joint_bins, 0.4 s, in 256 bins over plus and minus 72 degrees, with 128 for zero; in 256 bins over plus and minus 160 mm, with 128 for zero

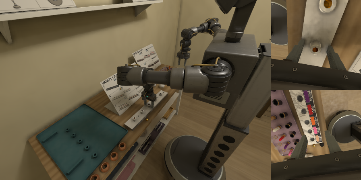R joints 116 68 -121 130 -79 3 62, 373 -421 181, 0 0 -100, -100 4 0, 45. L joints 87 17 -114 110 -68 -11 -94, 434 130 41, 0 0 -100, 100 -9 0, 58. Torso joints 767. Base. Camera 65 755 722, 50 -63 -59, -81 -58 -7

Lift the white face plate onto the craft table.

128 128 128 128 128 128 128 104 128 128 128 128 128 128 128 135 128 128 128 128
